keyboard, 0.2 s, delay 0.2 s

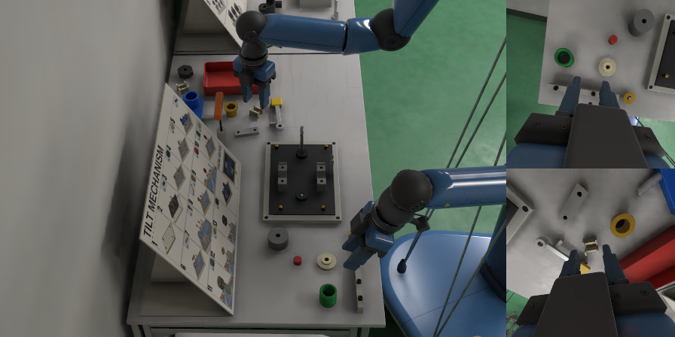R -41 1234 1369, 1 100 0, -84 1 54, 40. L 152 1205 860, -43 90 2, 4 0 100, 35. Base. Camera 1286, -3 74 68, 100 4 0

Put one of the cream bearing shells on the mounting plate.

-
